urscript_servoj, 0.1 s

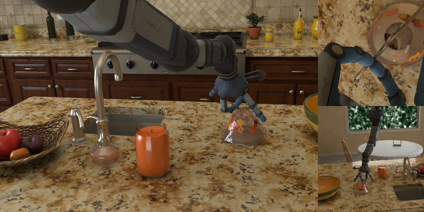R joints 17 56 32 0 -58 -159, 664 -206 1015, 49 -15 -86, -66 57 -48, 0, tips 0 -7 132, 105 0 138, 0 8 132, -105 0 138. Torso joints 503. Base. Camera -435 -234 1411, 91 24 -33, 24 -97 -5
servoj([0.3006, 0.9837, 0.5605, -0.0008, -1.0064, -2.7808])
rq_move(255)
set_thumb([0.000, -0.007, 0.132])
set_index([0.105, 0.000, 0.138])
set_middle([0.000, 0.008, 0.132])
set_ring([-0.105, 0.000, 0.138])
set_torso([0.503])
set_base([0.000, 0.000, 0.0000])

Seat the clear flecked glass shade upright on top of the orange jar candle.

servoj([0.2990, 0.9838, 0.5598, 0.0053, -1.0061, -2.7849])
set_thumb([0.000, 0.012, 0.115])
set_index([0.100, 0.000, 0.141])
set_middle([0.000, -0.019, 0.106])
set_ring([-0.100, 0.000, 0.141])
